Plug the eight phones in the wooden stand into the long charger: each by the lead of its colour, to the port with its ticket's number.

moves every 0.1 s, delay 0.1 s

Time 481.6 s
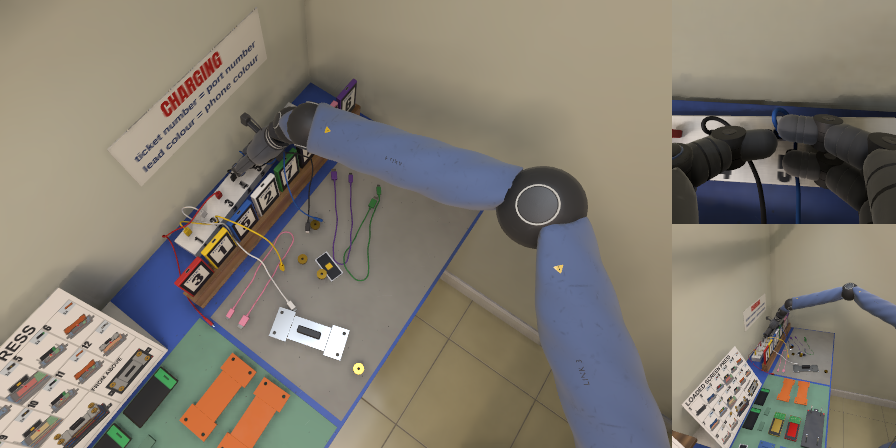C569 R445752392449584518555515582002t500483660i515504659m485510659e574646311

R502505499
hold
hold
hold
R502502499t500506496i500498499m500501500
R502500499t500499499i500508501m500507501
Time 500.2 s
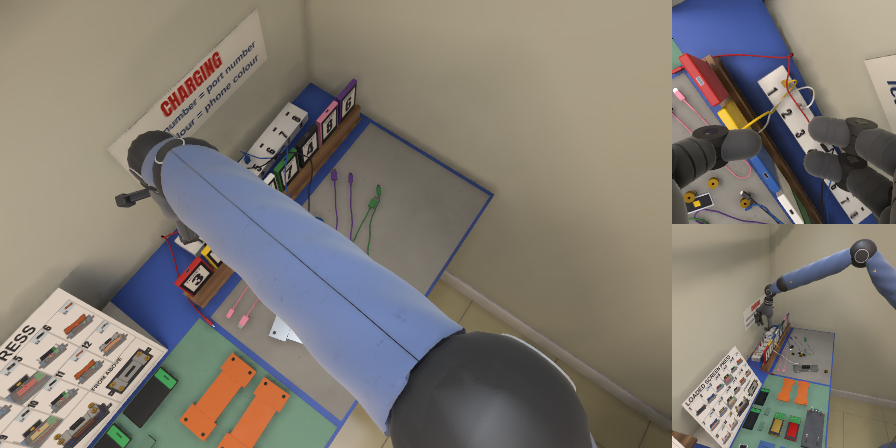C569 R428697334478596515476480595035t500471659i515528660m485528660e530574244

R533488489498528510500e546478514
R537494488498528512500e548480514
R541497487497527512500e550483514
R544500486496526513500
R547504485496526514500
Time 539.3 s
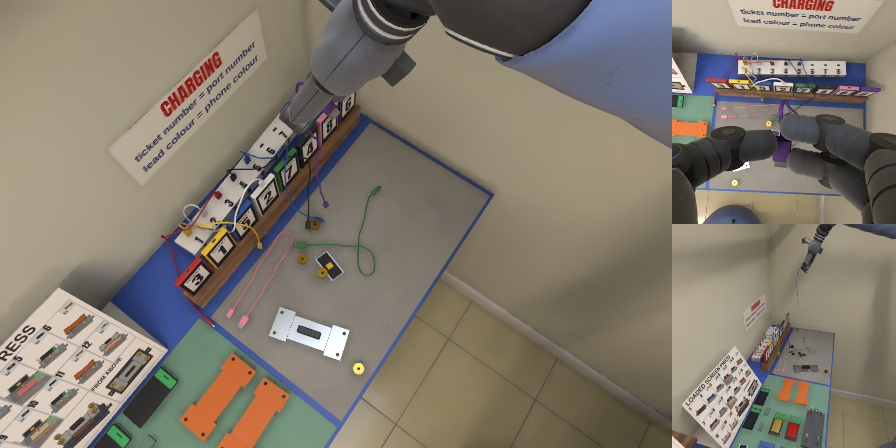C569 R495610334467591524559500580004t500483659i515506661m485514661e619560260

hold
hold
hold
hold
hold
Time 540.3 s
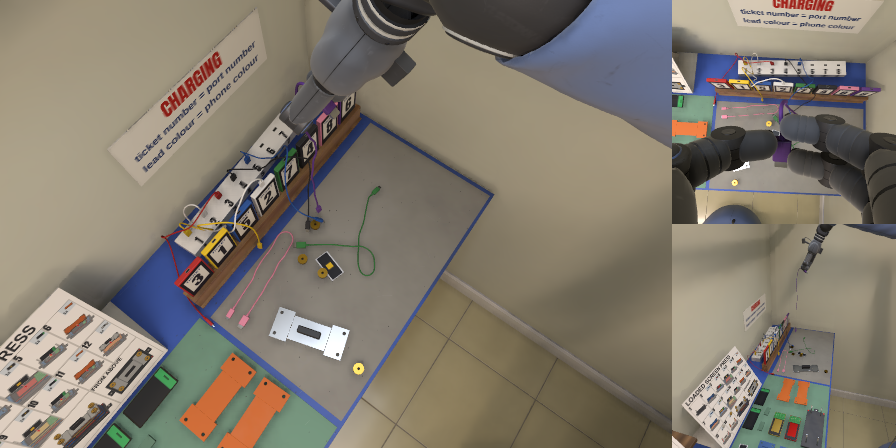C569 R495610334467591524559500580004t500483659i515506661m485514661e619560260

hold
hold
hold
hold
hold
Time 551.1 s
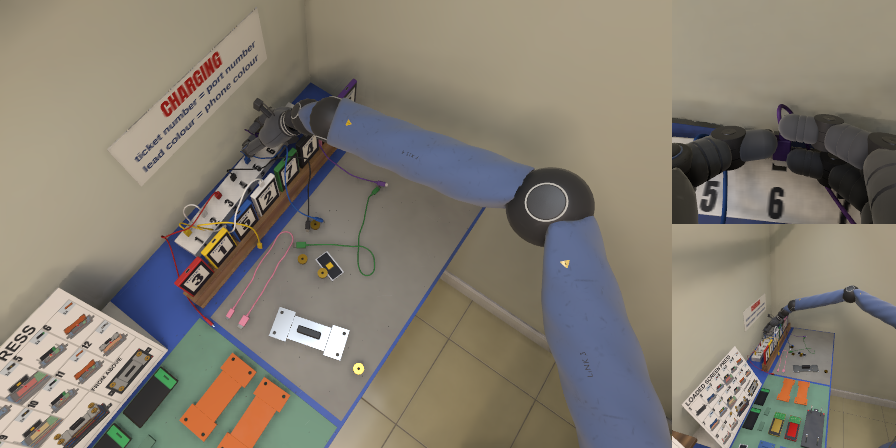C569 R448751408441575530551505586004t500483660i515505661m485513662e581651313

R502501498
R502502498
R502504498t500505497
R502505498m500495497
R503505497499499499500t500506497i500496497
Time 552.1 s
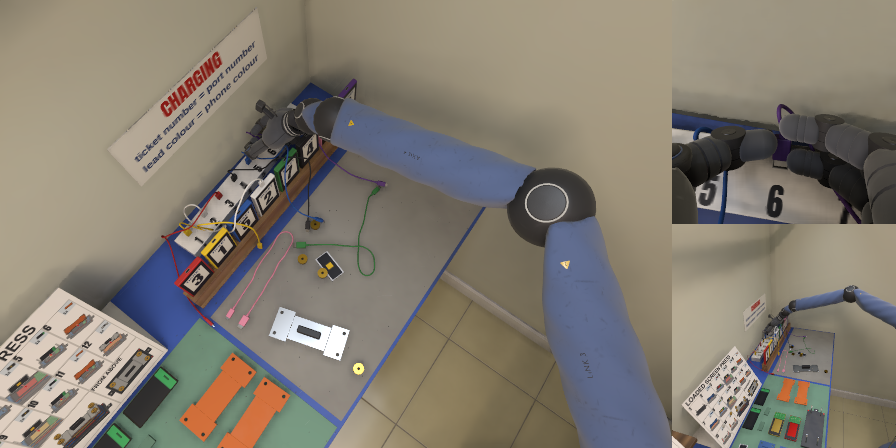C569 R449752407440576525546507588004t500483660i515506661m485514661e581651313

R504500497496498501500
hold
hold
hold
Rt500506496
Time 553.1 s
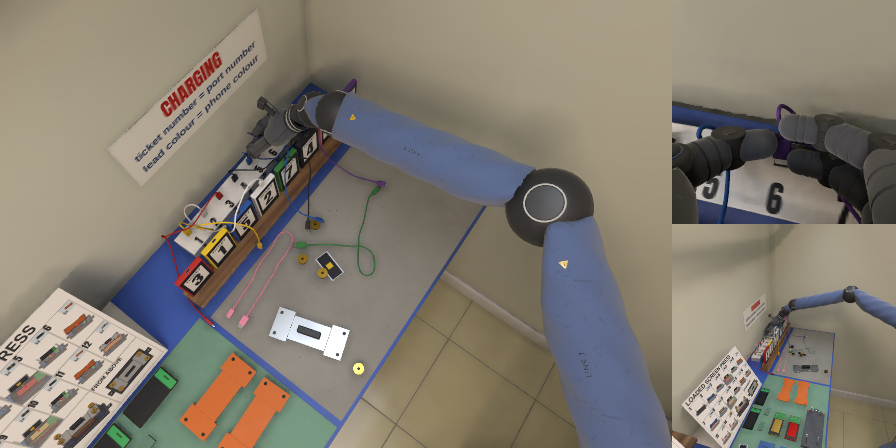C569 R450751406440577522545510589004t500483660i515505661m485513661e581651313

R504500496499501499500
hold
R503501497500501499500
hold
hold
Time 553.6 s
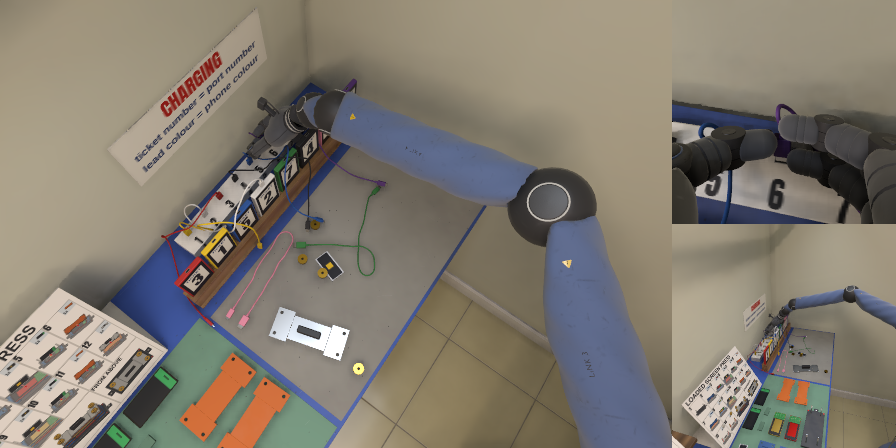C569 R451751406442578523547510588004t500483660i515505660m485513662e581651313

hold
hold
R503501497499500499500
R504500496498500498500
R504500496498501498500
R505501496498501498500
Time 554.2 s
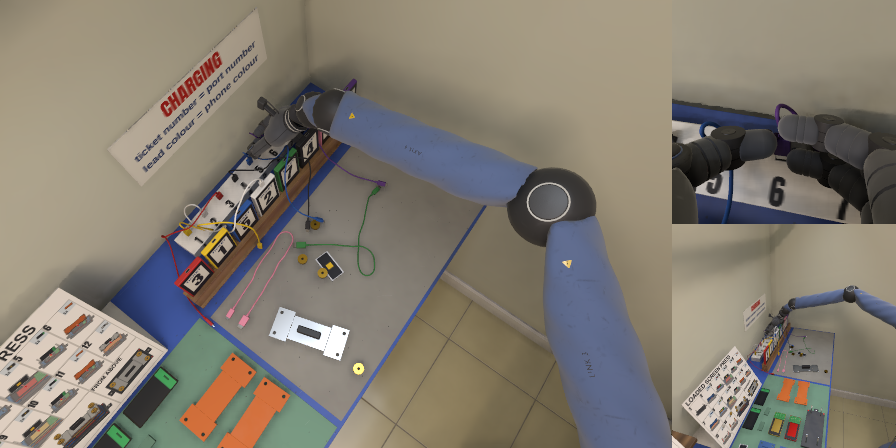C569 R452751406443579522548511587004t500483660i515505659m485513662e581651313

R505501496498500498500
R505501497498500498500
R504502497498501498500e488507499
R505502497498501498500e488506499
R505502496498500497500e489505498
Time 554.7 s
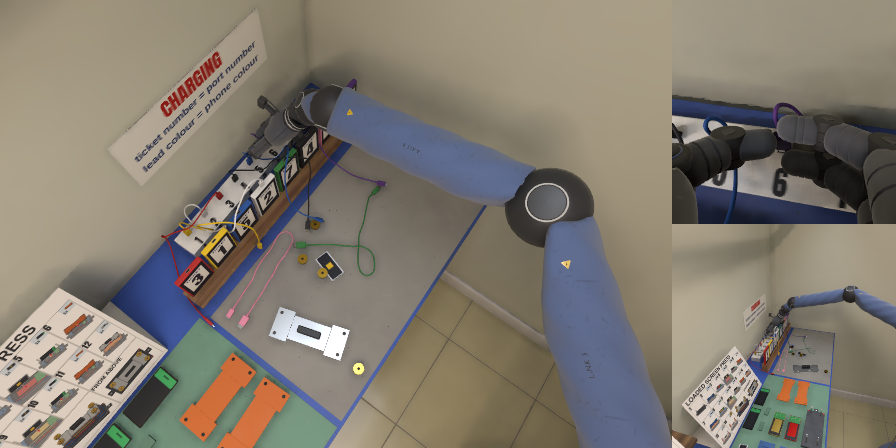C569 R453751405446582520549512586001t500483660i515504658m485509660e579649312

R505503497e488507499
R504503498499500498500e490508499
hold
hold
R504503498
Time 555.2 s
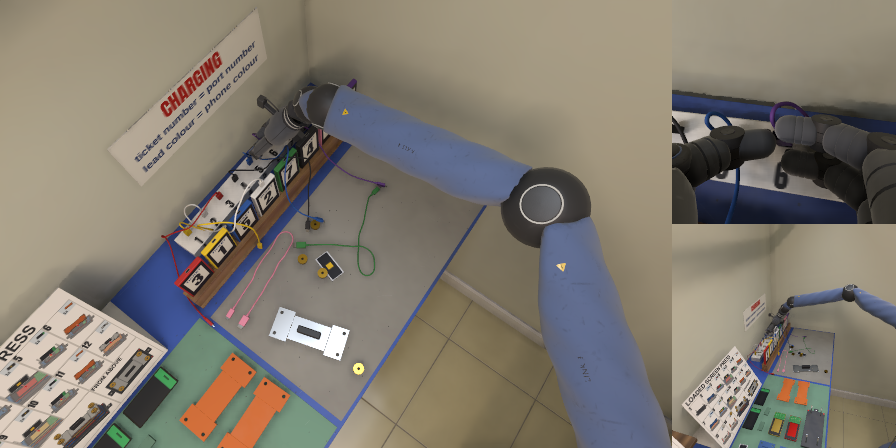C569 R454751404448583518550513586001t500482661i515503657m485509660e578648312

R504504497499500499500t500508496i500498501m500499499e490508500
R504505497499500498500e489507499
R504505498e490506499
R505506498m500499499e492507500
R505508498499499498500e490508499
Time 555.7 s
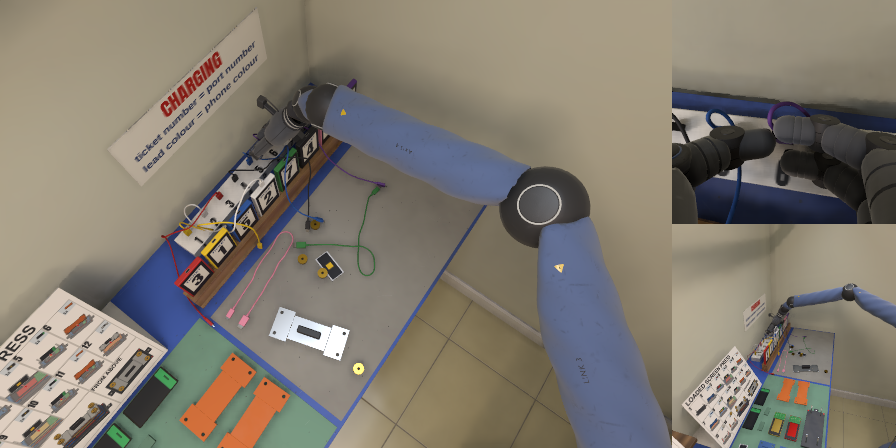C569 R454751404449584517550513586001t500481661i515501657m485508659e576646311

R504508498e488509499
R503507499e490508499
hold
R503505498
hold
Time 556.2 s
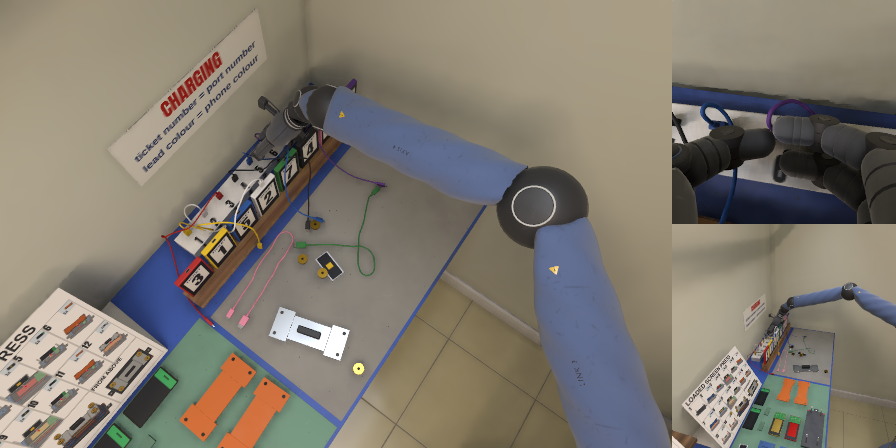C569 R455752404449585516549513586000t500481661i515501656m485508658e575645311

hold
R502503498t500510494i500499502m500499500
R501501499i500498502m500498500
R500500500t500511494
R499500500e489508499
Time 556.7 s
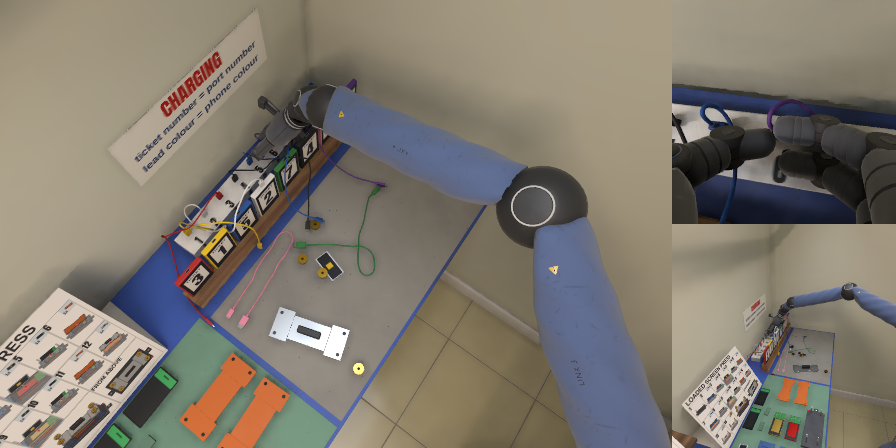C569 R455752404450585516549513586000t500482661i515502657m485506658e574645310

R499501500501499500500i500497501e490505498
R499501500502499500500e490507499
R498501501502499500500e491509499
R498502501e491512500
R499503500
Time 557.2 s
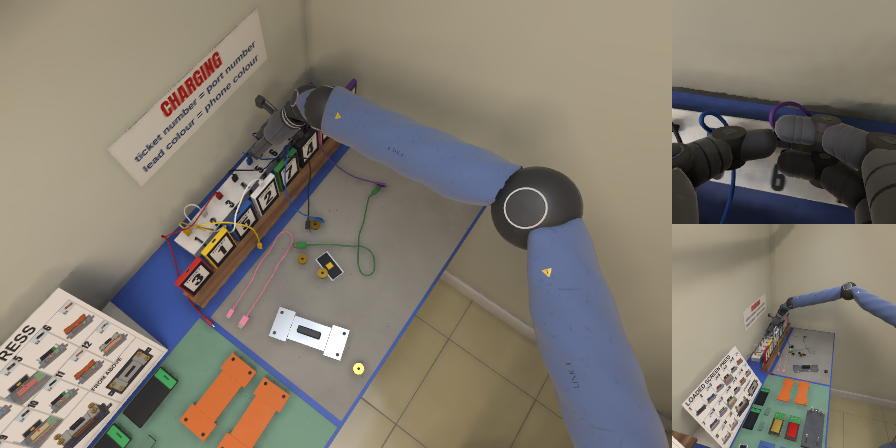C569 R453752405449584517548512587000t500483660i515503659m485506658e571644310

R501504500m500499500
hold
R502504499
hold
hold
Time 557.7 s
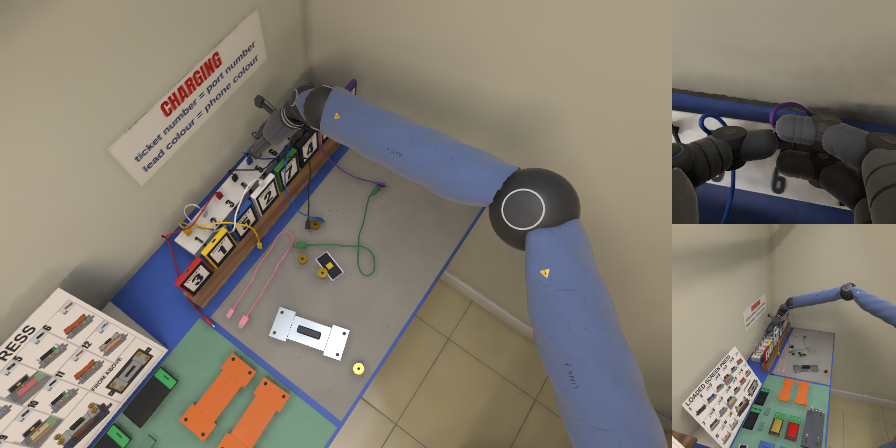C569 R453752405449584517548512587000t500483660i515503659m485505658e571645310

R502502499t500508495i500498499m500502500
R502499499t500500498i500508501m500510501
Rt500492499i500518501m500518502
Rt500489500i500517501m500518502
R503497497t500488502i500517501m500513501
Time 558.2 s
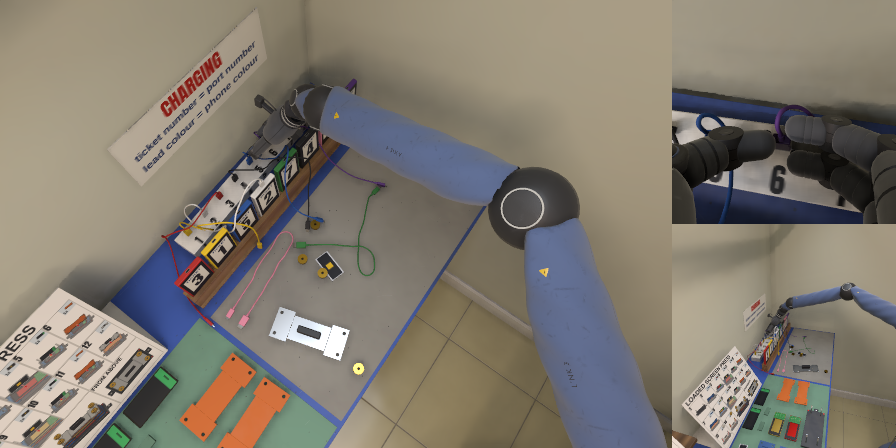C569 R453753405449585517548512587019t500477659i515517659m485520660e571645310

R504494495499499499500t500494500
R507492493498499497500t500499499i500505500
R509492492497500495500
R510488492497500496500e486492495
R512484493498499496500
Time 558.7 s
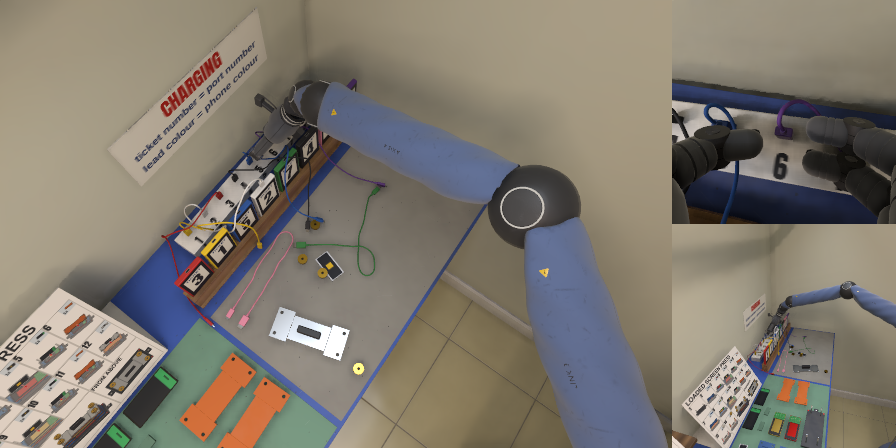C569 R456750403454588513549513586032t500472659i515526660m485526660e570640308

R512478495499499497500
R510478497499500499500
R507482498
R505488498
hold
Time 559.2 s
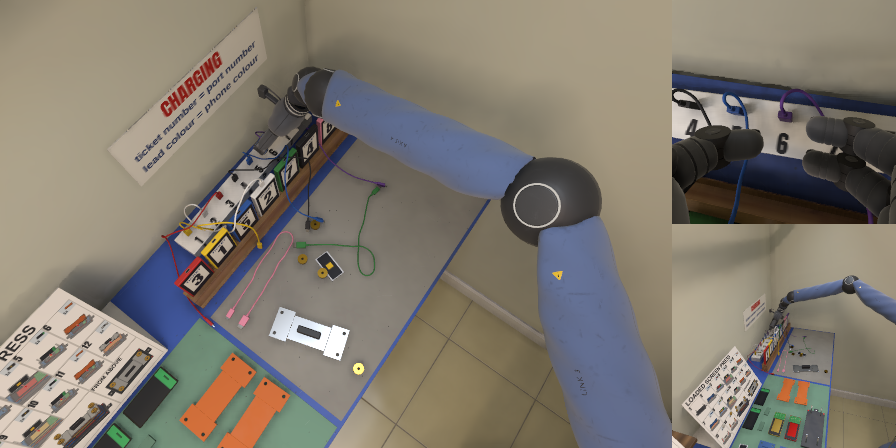C569 R460741402456589512548513587032t500472659i515526660m485526660e571632306

R502496499
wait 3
R501498498
Rm500497501
Rm500506502
Rm500506502
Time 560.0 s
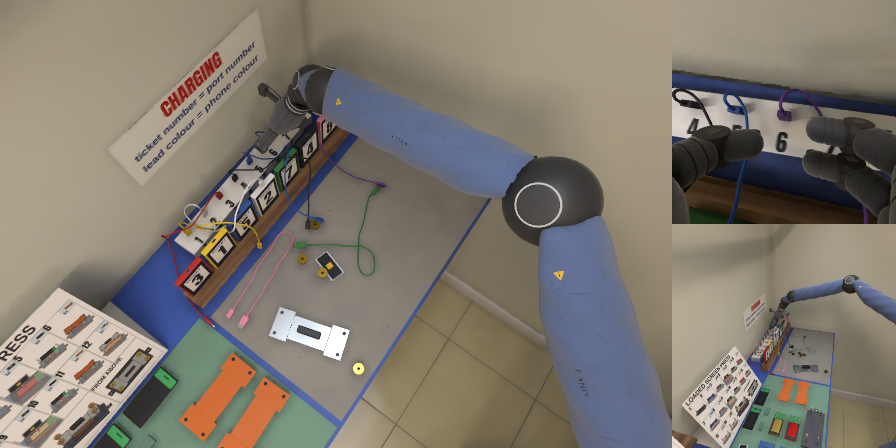C569 R460741402456589512548513587031t500472659i515526660m485526661e571631306

Rm500507502
Rm500504502
hold
Rm500502502
Rm500502502
Rm500502502
Rm500502502
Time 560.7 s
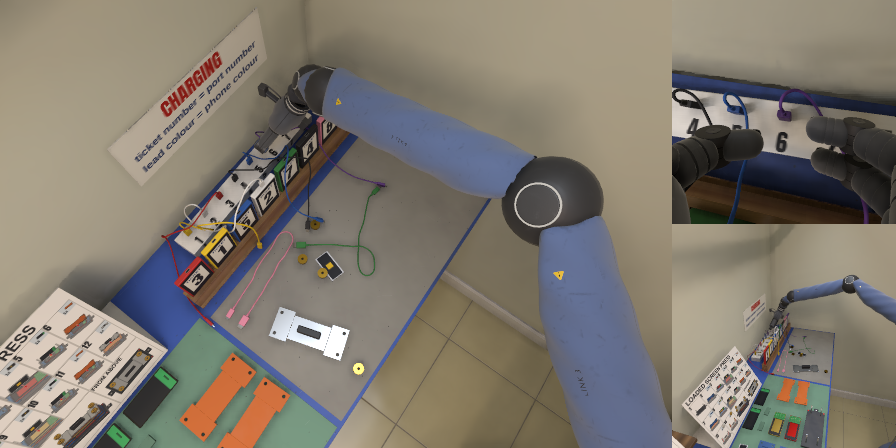C569 R460741402456589512548513587036t500472659i515526660m485536666e571631306

Rm500502502
Rm500502501
Rm500502501
Rm500502501
hold
R501497497m500502501
Rm500502501
Rm500502501
Rm500502501
Rm500502501
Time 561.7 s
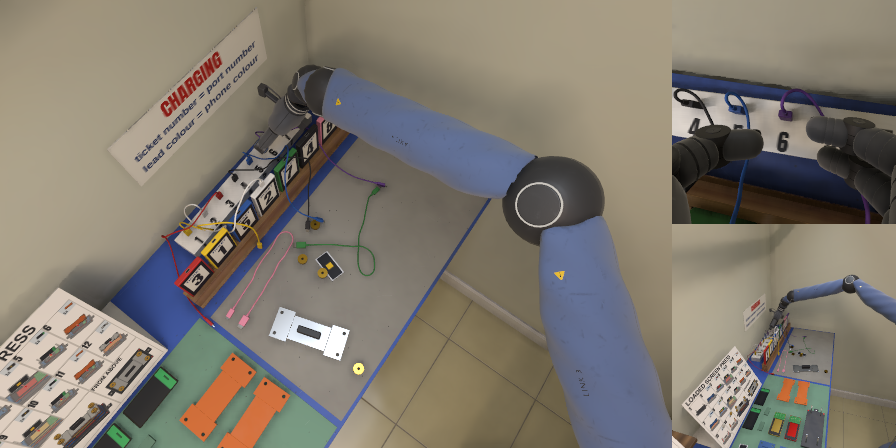C569 R460741402456589512548513587039t500472659i515526660m485541669e571631306

R502498499500500499500m500502501
R503497500498501497500m500502501e485515500
R504496500497502495500m500502501
R505497501497502494500m500502501
R505497501497502493500m500501501
R506498500497502494500m500501501
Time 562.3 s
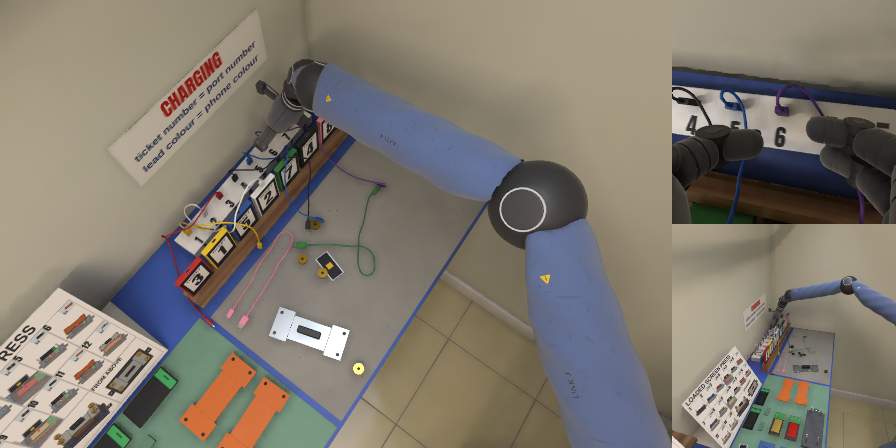C569 R461741403463593509552512585040t500472659i515526660m485544671e563633304

R506498500497502494500m500502501
R506498500497502494500m500502501
R505498500497502493500m500502501
R505500500497501493500m500502501
R505502500497501494500m500502501
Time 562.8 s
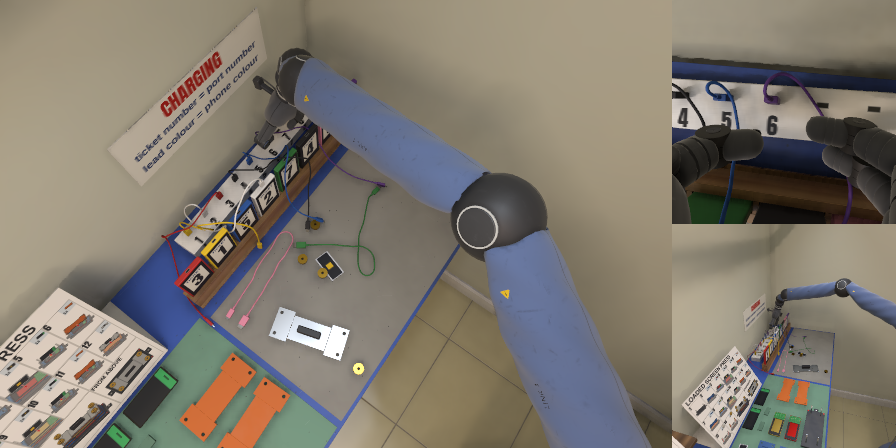C569 R464741404475597504556511582041t500472659i515526660m485546672e550636300

R506504499497501494500m500502501e474524494
R506503499497501494500m500502501e476526495
R505503499497500494500m500502501e477531496
R506505498497500494500m500502501
R506506498497500495500m500502501
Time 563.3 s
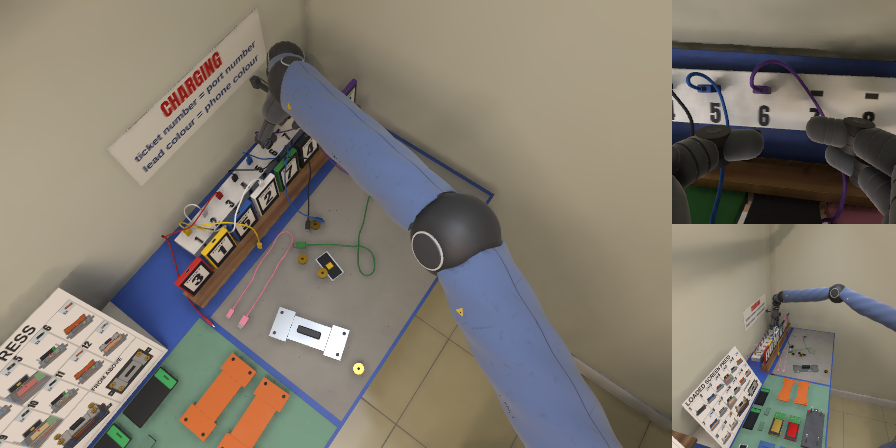C569 R466744405487599498558509581043t500472659i515526660m485549674e539644297

R506506498497500496500m500502501
R506503497498500497500m500502501
Rm500502501
Rm500502501
Rm500502501
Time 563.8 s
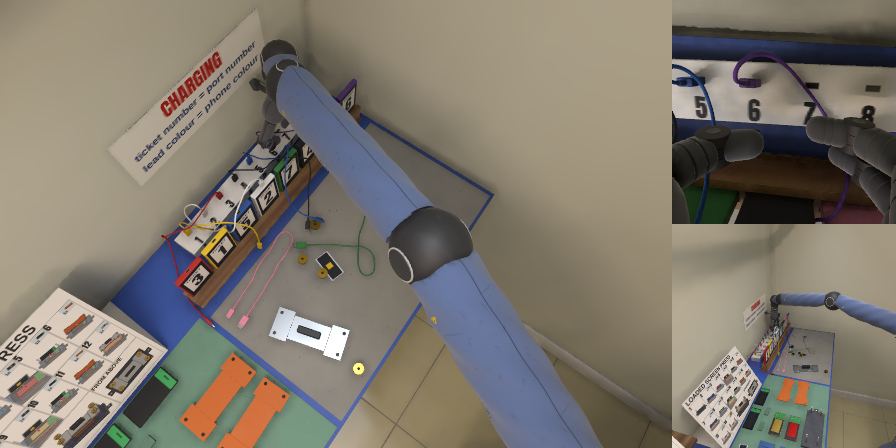C569 R467747406493600495559509580044t500472659i515526660m485552675e536652297

Rm500503501
Rm500505501
Rm500505500
Rm500505500
hold
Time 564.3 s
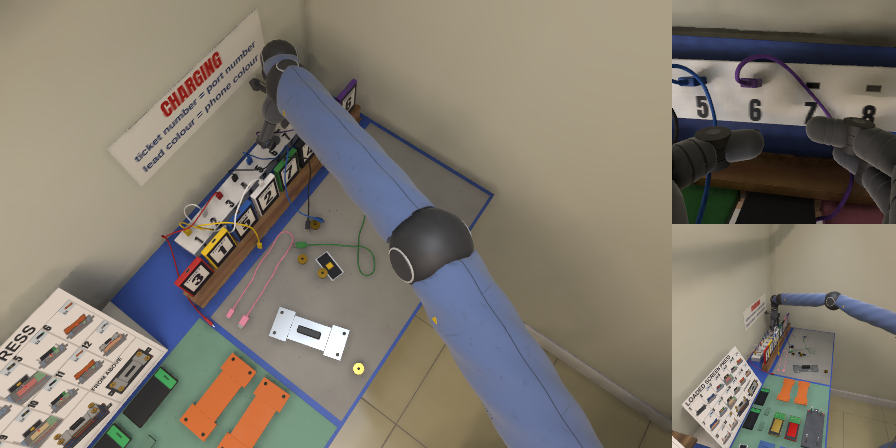C569 R467747406492600495559509580047t500472659i515526660m485558676e536652297

Rm500503501
hold
Rm500502501
Rm500503501
hold
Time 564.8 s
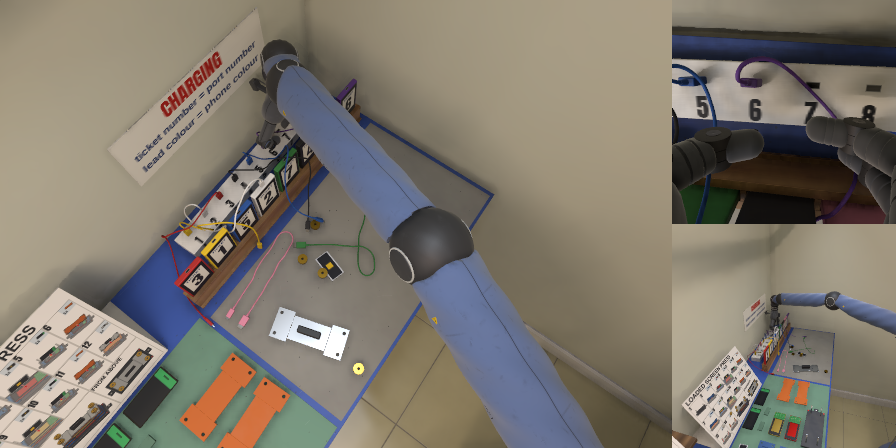C569 R467747406492600495559509580049t500472659i515526660m485562677e536652297

Rm500503500
Rm500503500
hold
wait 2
R503498495
R504498494
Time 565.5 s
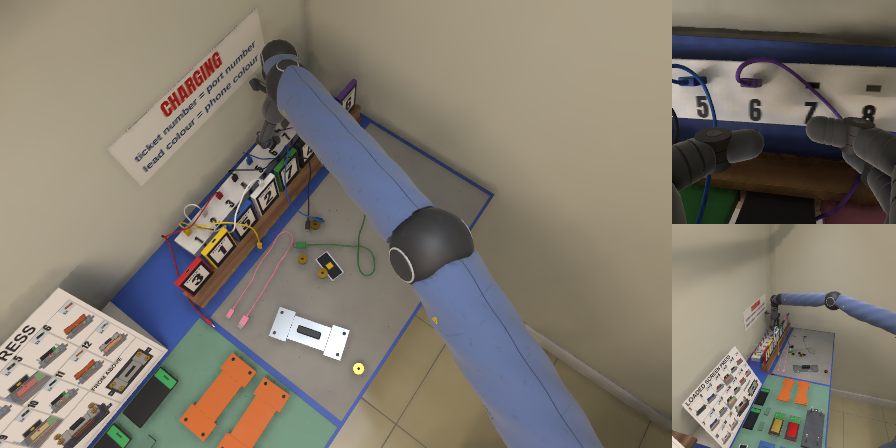C569 R467747405492600495559509580051t500472659i515526660m485566678e536652297

hold
hold
hold
R505499499501500500500
R508501503502500500500
R511505506502500500500
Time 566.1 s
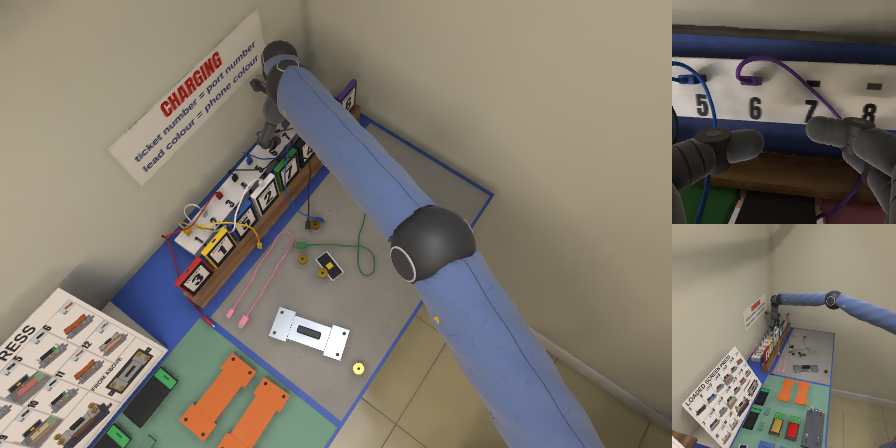C569 R468747406492600496559508581051t500472659i515526660m485566678e537651297

R512509507502500499500
R509513504
R505515500e502527503
R504511496e503519505
R504505494500500500500e503515502
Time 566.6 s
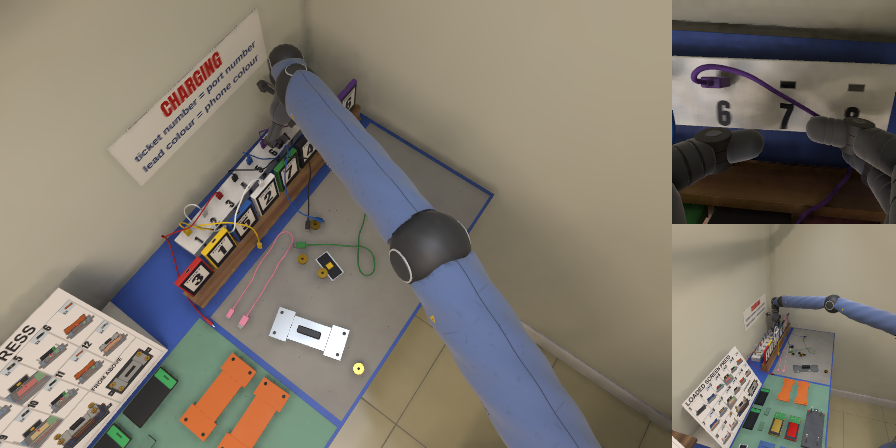C569 R471754410494600498559505581051t500472659i515526660m485565678e537658299

hold
hold
hold
R502499495502500502500
R501500495503500503500
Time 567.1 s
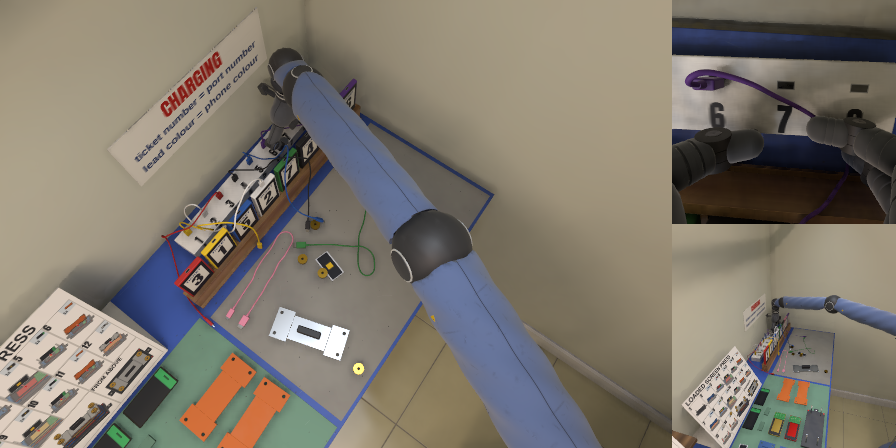C569 R471756410494600498559505581051t500472659i515526660m485565678e538656299

R499500495504500505500
R498500497505499505500
R497499498505499505500
R495499500503500504500
R496499500502500502500
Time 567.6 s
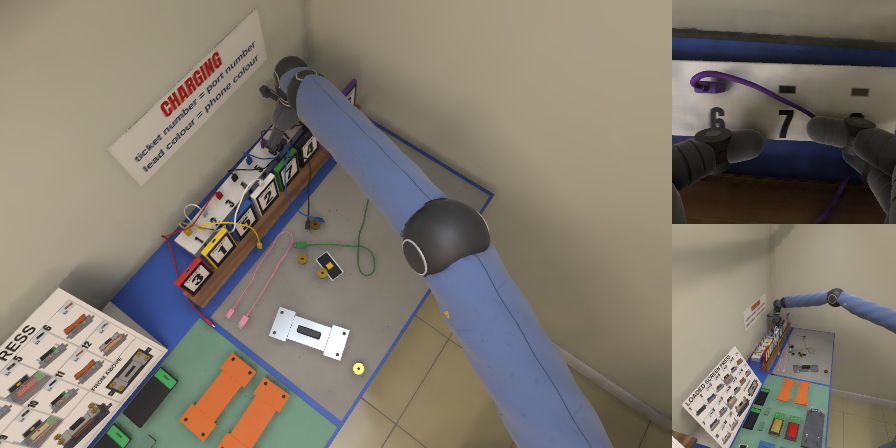C569 R469756411487599506559503581052t500472659i515527660m485567678e541647299

R498498500
R500498496500499501500
R502498492
R501498486499499499500
R498497481498499498500
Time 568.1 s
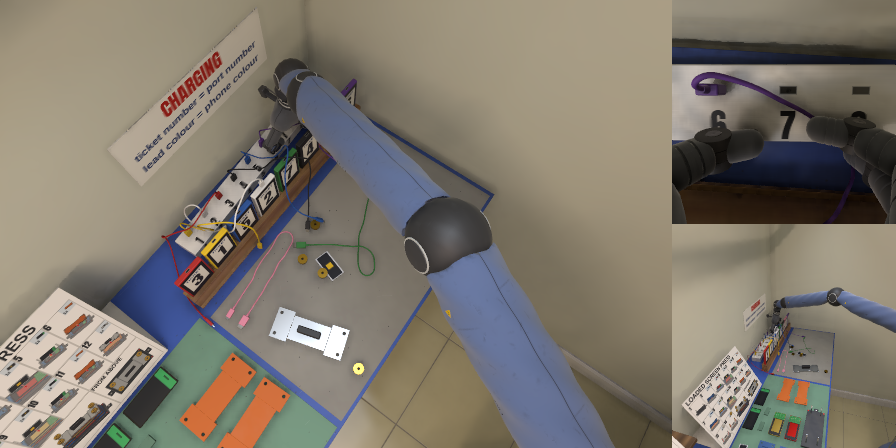C569 R468757410486599507559503581052t500472659i515526660m485567678e540644298

R495498478498500497500
R493498477498500497500
R494497481
R498498487499500499500
R500498492
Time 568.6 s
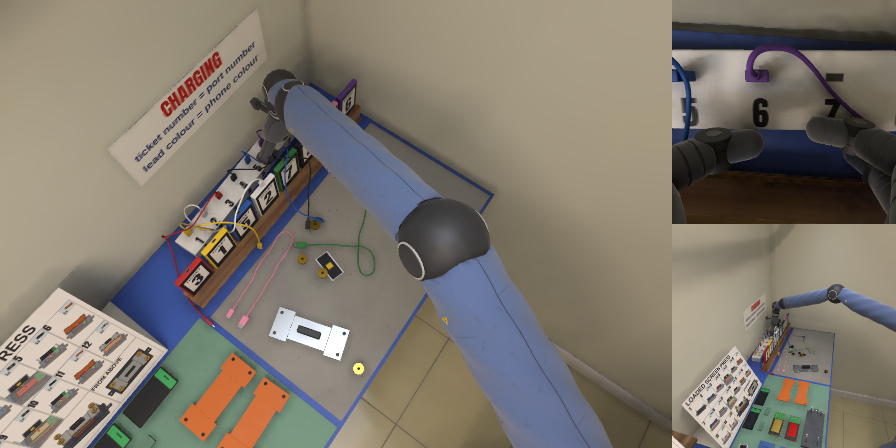C569 R465757401490599504559503581052t500472659i515526660m485567678e537639295

hold
hold
hold
R501497498
R501496498t500492501i500496501m500495501
R501492498t500499500m500487500
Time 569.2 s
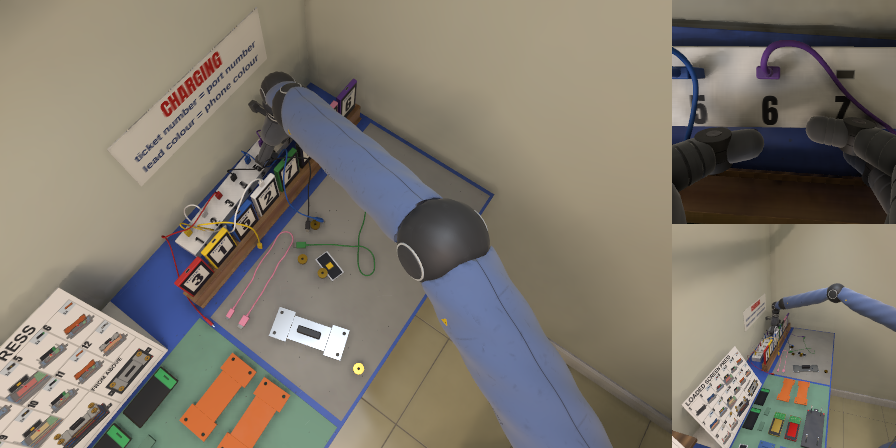C569 R465757400490599503559503581052t500472659i515526660m485567678e537639295

R501486498t500501500i500495500
R501475497501499501500m500489500
R501465495502499502500m500488497
R501459494503500503500m500488494
R502458493503501503500t500489505m500488488
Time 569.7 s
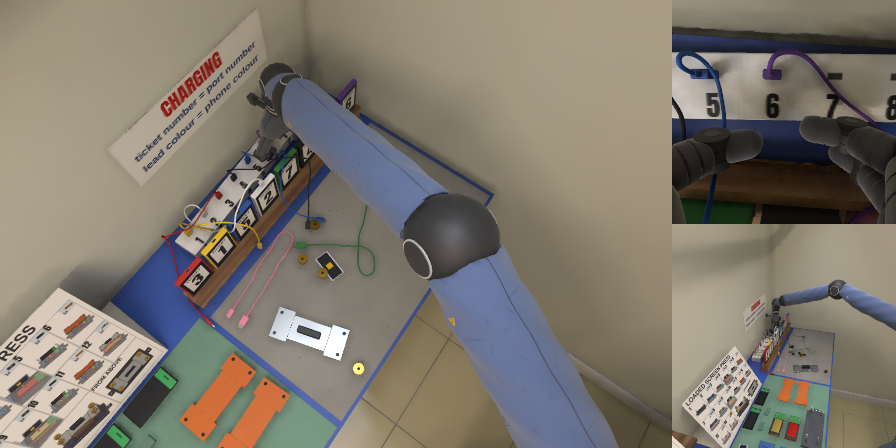C569 R465746400488599505558503581040t500472659i515521660m485548676e540627293

R503459494503500503500m500487485
R504458493504500504500m500489489e515474496
R505455493505500505500m500490494
R507454490505500505500m500491498
R509456486504500505500m500494499
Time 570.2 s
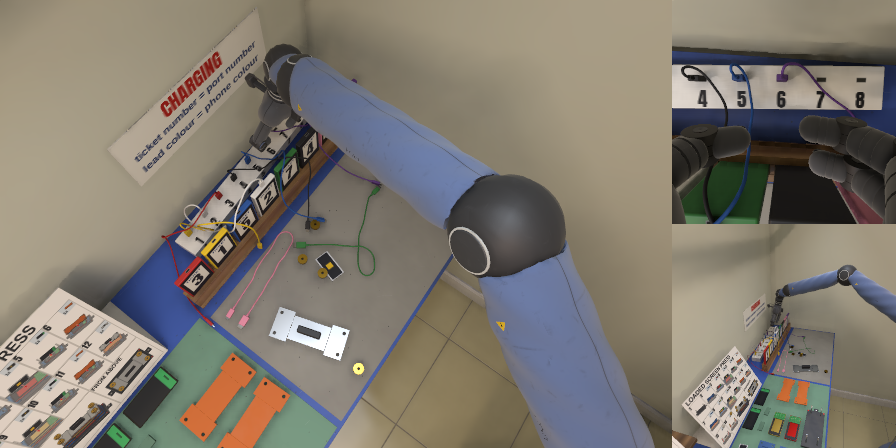C569 R466723397480597513559501581042t500461664i515521660m485529660e551605288

R511459482504500505500m500495500
R514460479504500505500t500501500m500499500
R517459474505500506500t500505495i500498499m500499499
R519459471505500507500t500507495i500500501m500497500
R516466475504500506500t500513496i500500501
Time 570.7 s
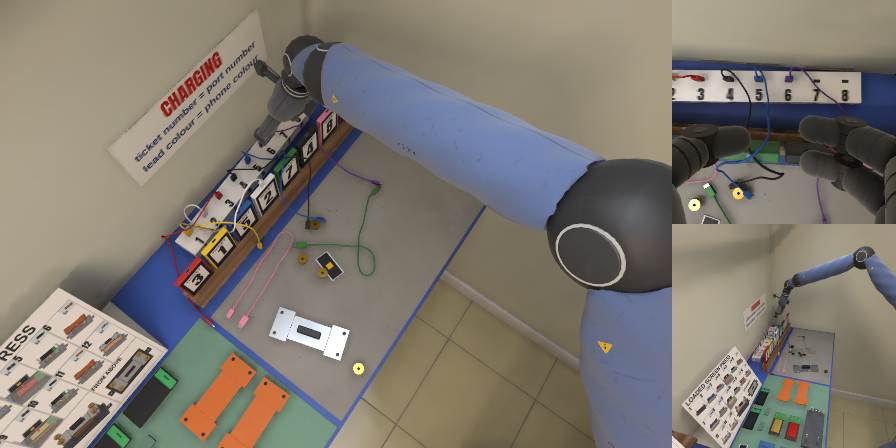C569 R473702386470593522559500581036t500464661i515520660m485524660e570580277

R512476482502500504500i500501500e521487494
R506488491e510498501
Rt500504500
Rt500500499i500499499m500499499
Rt500502498i500497499m500497499
